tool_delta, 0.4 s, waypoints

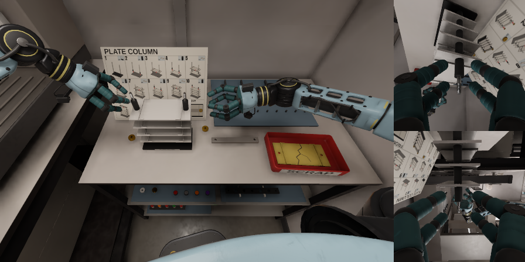R 52 367 382, -98 22 0, 0 0 -100, 36, tips 19 -26 131, 19 26 131, -19 26 131, -19 -26 131. L -233 338 372, 53 82 22, -38 0 93, 31, tips 18 23 131, 19 -23 131, -19 -23 131, -19 23 131. Base. Camera 576, 0 80 60, 100 0 0

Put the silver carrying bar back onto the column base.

R564502471500560500500t500500500i500500500m500500500r500500500 L509504477503513505501t500501500i500499500m500499500r500501500 B500500500
